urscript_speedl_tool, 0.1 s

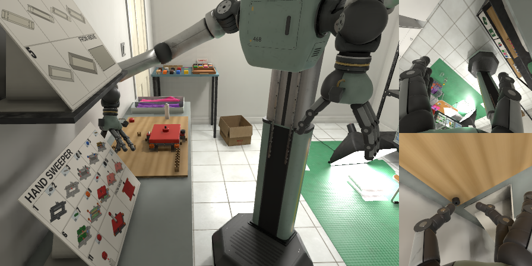R -368 512 954, 0 91 -42, 90 -18 -40, 39, tips 0 -29 145, 23 102 129, 0 28 146, -23 102 129. L 296 242 515, 0 100 0, -72 0 69, 126, tips 0 76 145, 23 -74 147, 0 -74 147, -23 -74 147. Base. Camera 1400, 0 41 91, 100 0 0

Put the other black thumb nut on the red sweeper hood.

speedl(in_tool([-0.100, -0.069, 0.085, -0.12, -0.02, -0.48]), a=5) # right
rq_move(175) # right
set_thumb([0.000, 0.000, 0.000]) # right
set_index([0.000, 0.000, 0.000]) # right
set_middle([0.000, 0.000, 0.000]) # right
set_ring([0.000, 0.000, 0.000]) # right
speedl(in_tool([0.000, 0.000, 0.000, 0.00, 0.00, 0.00]), a=5) # left
rq_move(0) # left
set_thumb([0.000, 0.000, 0.000]) # left
set_index([0.000, 0.000, 0.000]) # left
set_middle([0.000, 0.000, 0.000]) # left
set_ring([0.000, 0.000, 0.000]) # left
set_base([0.000, 0.000, 0.00])
